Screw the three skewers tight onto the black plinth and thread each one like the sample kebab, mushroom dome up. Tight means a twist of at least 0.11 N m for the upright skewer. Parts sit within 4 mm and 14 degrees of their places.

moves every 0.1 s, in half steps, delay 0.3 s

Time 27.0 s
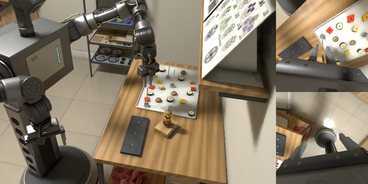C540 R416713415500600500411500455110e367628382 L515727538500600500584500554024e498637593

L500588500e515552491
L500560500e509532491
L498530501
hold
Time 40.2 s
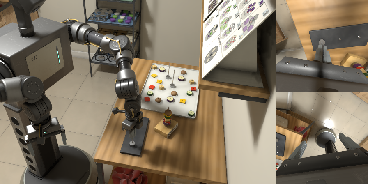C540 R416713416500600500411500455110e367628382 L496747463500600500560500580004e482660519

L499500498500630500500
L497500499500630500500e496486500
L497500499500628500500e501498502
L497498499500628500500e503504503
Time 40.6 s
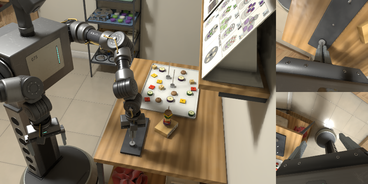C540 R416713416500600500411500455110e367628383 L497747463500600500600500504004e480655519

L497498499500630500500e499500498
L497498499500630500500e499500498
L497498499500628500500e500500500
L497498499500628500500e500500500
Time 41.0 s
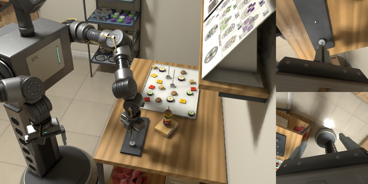C540 R416713416500600500411500455110e367628383 L497747463500600500568500426004e480653519

L497498499500628500500e501500502
L496498500500630500500e500498500
L496498500500630500500e500498500
L496498500500628500500e500498500
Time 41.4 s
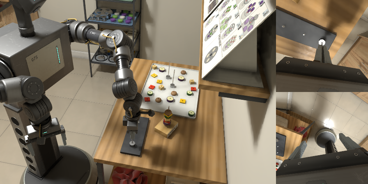C540 R416713416500600500411500455110e367628383 L497747463500600500486500401004e480653519

L496498502500630500500e500498500
L498498501500630500500e500500500
L498498501500628500500e497496497
L498498501500626500500e497496497
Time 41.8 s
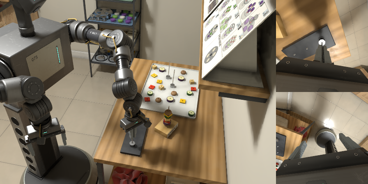C540 R416713416500600500411500455110e367628383 L497747463500600500415500447004e480653519

L498498501500628500500e500500500
L498498501500628500500e503504501
L498498501500628500500
L498498501500630500500
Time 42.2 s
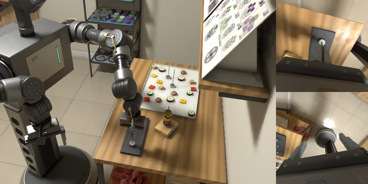C540 R416713416500600500411500455110e367628383 L497747463500600500405500531004e479652519

L498498501500630500500
L500498500500620500500
L500498500500580500500
L500498500500534500500
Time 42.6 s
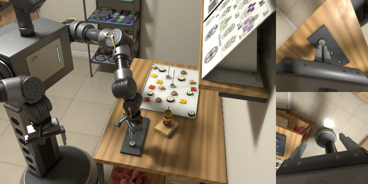C540 R416713416500600500411500455110e367628383 L496747463500600500463500593004e479651518

hold
hold
hold
L500498500500500500514
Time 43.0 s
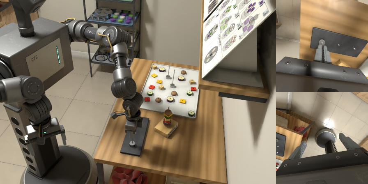C540 R416713416500600500411500455110e367628383 L496747463500600500519500598004e477647517

L500498500500500500509
hold
hold
L498500501500474500500
L500500500500428500500
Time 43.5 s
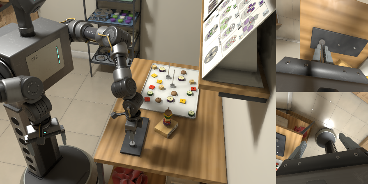C540 R416713416500600500411500455110e367628383 L496747463500600500520500598013e476647517

L500500500500388500500
L501500502500374500500
L498500501500370500500
L500500500500372500500
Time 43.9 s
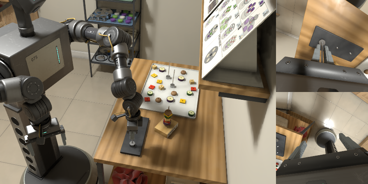C540 R416713416500600500411500455110e367628383 L496747463500600500490500600013e477648517

L500500500500372500500
L500500500500372500500
L500500500502372499500
L501500502500372500500e505522502
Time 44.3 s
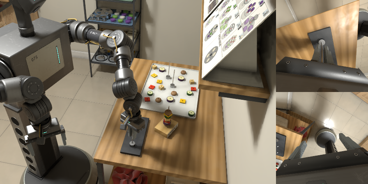C540 R416713416500600500411500455110e367628383 L496747463500600500417500556013e480654519

L499500503500372500500e503508503
L501500502500372500500e500500500
L499500498500372500500e496498495
L499498498500372500500e499502498
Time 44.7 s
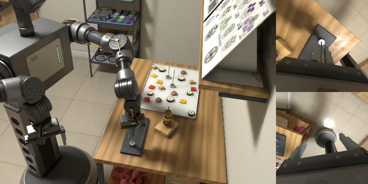C540 R416713416500600500411500455110e367628383 L496747463500600500404500472013e482659520

L500498500500372500500e500500500
L501500502500372500500e500498500
L501502502500372500500e500500500
L500498500500372500500e500500500
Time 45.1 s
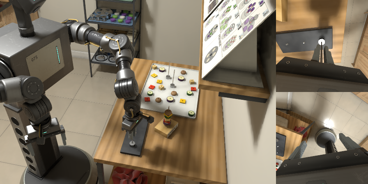C540 R416713416500600500411500455110e367628383 L496747463500600500460500408013e482659520

L498500501500372500500e500502500
L498500501500370500500e500502500
L500500500500372500500e500500500
L500500500500372500500e497496497
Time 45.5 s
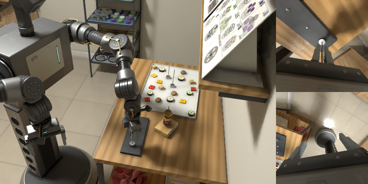C540 R416713416500600500411500455110e367628382 L496747463500600500544500410013e482659520

L500500500500370500500e500500500
L500498500500372500500e500500500
L501500502500370500500e500500500
L500500500500370500500e501498502
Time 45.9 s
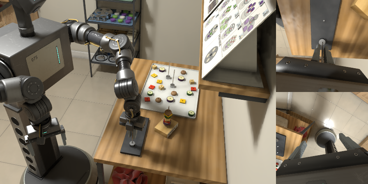C540 R416713416500600500411500455110e367628383 L496747463500600500597500476013e482659520

L500500500500370500500
L500498500498372501500e503514501
L499500503498398501487
L501500502500444500500
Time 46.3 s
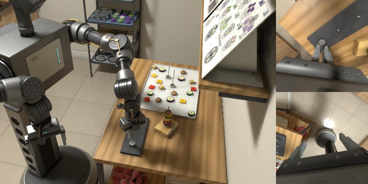C540 R416713416500600500411500455110e367628383 L496747463500600500580500560013e482659520

hold
hold
hold
hold
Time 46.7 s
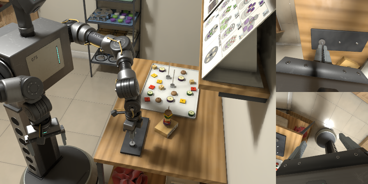C540 R416713416500600500411500455110e367628383 L496747463500600500534500594005e483662520

L499500498500528500500
L499500498500574500500
L499500498500612500500
L499500498500626500500
L499500498500628500500e492468497
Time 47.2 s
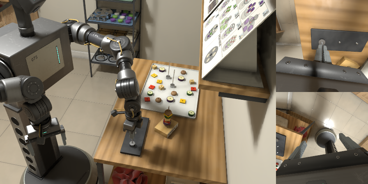C540 R416713416500600500411500455110e367628383 L496747463500600500539500592004e482662520

L499500498500630500500
L499500498500630500500
L497500499500630500500
L497500499500630500500e493488494
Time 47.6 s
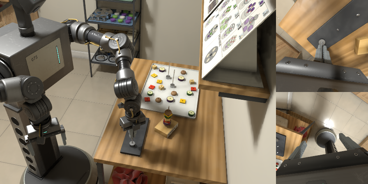C540 R416713416500600500411500455110e367628383 L497747463500600500593500537004e482657520

L497500499500630500500e499502498
L497500499500630500500e502508499
L497500499500630500500e499502498
L497498499500630500500e499502498
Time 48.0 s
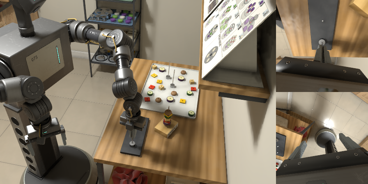C540 R416713416500600500411500455110e367628383 L497747463500600500588500452004e480652519

L497498499500628500500
L497498499500628500500e500500500
L496498500500628500500e500500500
L496498500500628500500e501500502
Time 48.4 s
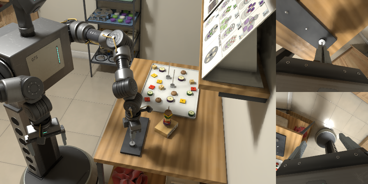C540 R416713416500600500411500455110e367628383 L497747463500600500518500402004e480653519

L496498500500628500500e500500500
L496498502500630500500e501498502
L498498501500628500500e501498502
L498498501500630500500e501500502
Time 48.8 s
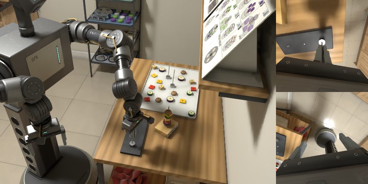C540 R416713416500600500411500455110e367628383 L497747463500600500437500422004e480653519

L498498501500630500500e501500502
L498498501500628500500e501498502
L498498501500628500500e501496502
L498498501500628500500e500498500
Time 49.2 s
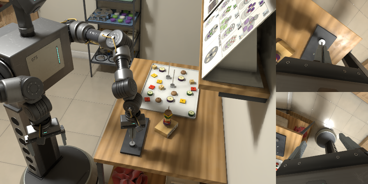C540 R416713416500600500411500455110e367628383 L497747463500600500400500499004e480653519

L498498501500628500500
L500498500500630500500
L500498500500630500500
L500498500500602500500
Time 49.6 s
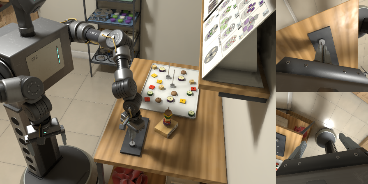C540 R416713416500600500411500455110e367628383 L496747463500600500435500576004e480653519

L500498500500556500500
L500498500500518500500
hold
hold
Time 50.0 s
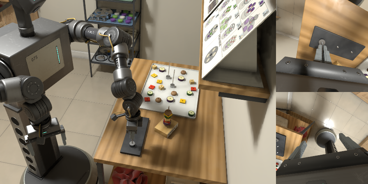C540 R416713416500600500411500455110e367628383 L496747463500600500512500599004e477648517

hold
hold
L500496500
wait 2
L500496500500498500514
L500496500500498500510
hold
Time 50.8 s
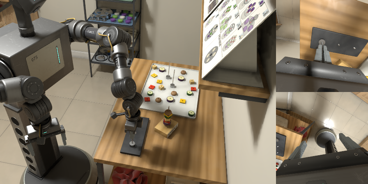C540 R416713416500600500411500455110e367628383 L496747463500600500520500598004e477647517

hold
hold
hold
L500500500500482500528
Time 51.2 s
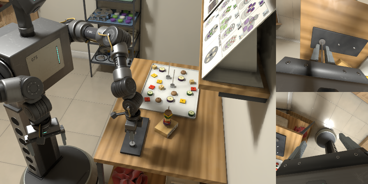C540 R416713416500600500411500455110e367628383 L496747463500600500519500598015e477647517

L500500500500448500500
L500500500500418500500
L500500500500406500500
L498500501496416506500
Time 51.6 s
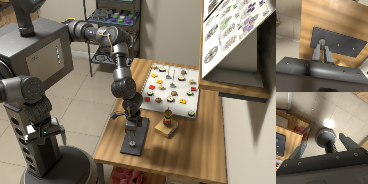C540 R416713416500600500411500455110e367628383 L496747463500600500512500599014e477647517

L496500502491434518500
L496500502484448527500
L496498502478450532500
L497498499473450532500
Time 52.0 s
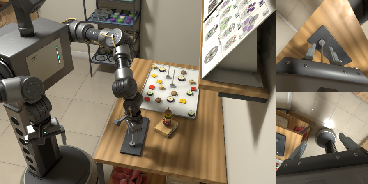C540 R416713415500600500411500455110e367628383 L496747462498600498455501589042e480651519

L498496496470448530500
L498498496468450526500
L500496496466452522500
L501502497471460518500
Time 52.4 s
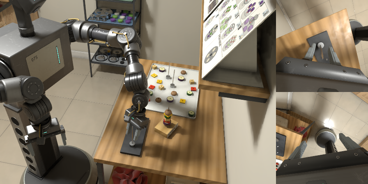C540 R416713416500600500411500455110e367628383 L496747462481596480427500569042e490657532

L502514499479470512500
L501536497487482506500
L501558497
L499562498
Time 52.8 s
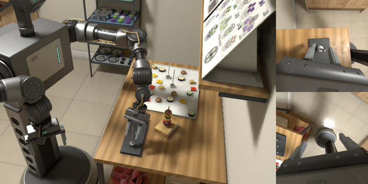C540 R416713416500600500411500455110e367628383 L496747462478586454410500543042e500667551

L500552500
L501534502500500500460
L498516501498500501460
L500502500498500501460
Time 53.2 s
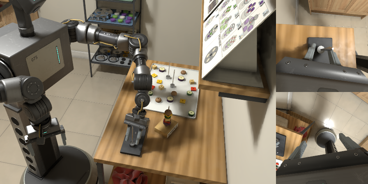C540 R416713415500600500411500455110e367628383 L496757461479584450408500538042e501676555

L500498500499500498470
hold
hold
L498498501500510500500
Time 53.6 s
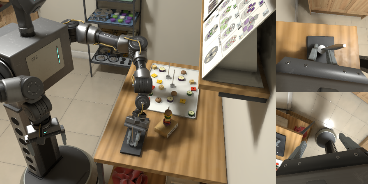C540 R416713416500600500411500455110e367628383 L496760461479584449408500538027e501679554

L498498501500530500500
L496498502500546500500
L496500502500552500500
L496500502500552500500
